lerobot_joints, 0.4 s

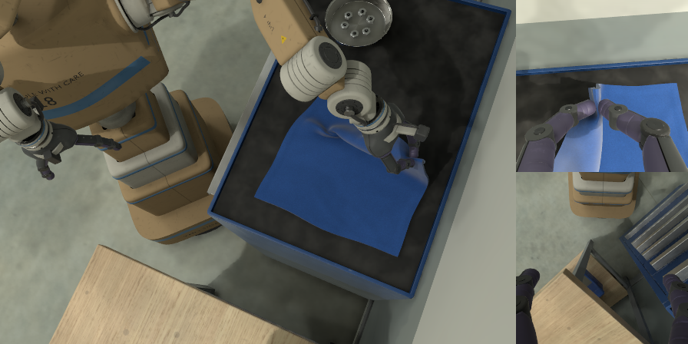R joints 141 -10 -92 84 -84 49 96, 283 5 1121, 0 0 -100, 0 100 0, 126, tips 0 -74 146, 0 74 147. L joints -40 144 23 64 -58 19 -115, 537 588 1094, 40 37 -84, 68 -73 0, 1, tips 0 3 146, 0 -14 146. Torso joints 471. Camera 715 351 1947, -30 -3 -95, 37 92 -15
{"right_j1.pos": 140.7, "right_j2.pos": -9.8, "right_j3.pos": -92.0, "right_j4.pos": 84.1, "right_j5.pos": -83.6, "right_j6.pos": 49.0, "right_j7.pos": 95.9, "right_grip.pos": 100, "right_thumb_x.pos": 0.0, "right_thumb_y.pos": -74.4, "right_thumb_z.pos": 146.1, "right_index_x.pos": 0.0, "right_index_y.pos": 73.6, "right_index_z.pos": 146.7, "left_j1.pos": -40.4, "left_j2.pos": 144.1, "left_j3.pos": 22.9, "left_j4.pos": 63.9, "left_j5.pos": -57.9, "left_j6.pos": 19.1, "left_j7.pos": -115.1, "left_grip.pos": 1, "left_thumb_x.pos": 0.0, "left_thumb_y.pos": 3.4, "left_thumb_z.pos": 145.6, "left_index_x.pos": 0.0, "left_index_y.pos": -13.9, "left_index_z.pos": 146.1, "t1.pos": 470.7}

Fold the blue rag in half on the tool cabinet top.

{"right_j1.pos": 140.9, "right_j2.pos": -9.8, "right_j3.pos": -91.9, "right_j4.pos": 84.0, "right_j5.pos": -83.6, "right_j6.pos": 49.1, "right_j7.pos": 95.8, "right_grip.pos": 100, "right_thumb_x.pos": 0.0, "right_thumb_y.pos": -74.4, "right_thumb_z.pos": 146.1, "right_index_x.pos": 0.0, "right_index_y.pos": 73.6, "right_index_z.pos": 146.8, "left_j1.pos": -47.4, "left_j2.pos": 145.2, "left_j3.pos": 26.4, "left_j4.pos": 66.7, "left_j5.pos": -47.8, "left_j6.pos": 7.1, "left_j7.pos": -112.5, "left_grip.pos": 0, "left_thumb_x.pos": 0.0, "left_thumb_y.pos": -26.2, "left_thumb_z.pos": 125.0, "left_index_x.pos": 0.0, "left_index_y.pos": 29.3, "left_index_z.pos": 116.7, "t1.pos": 469.9}
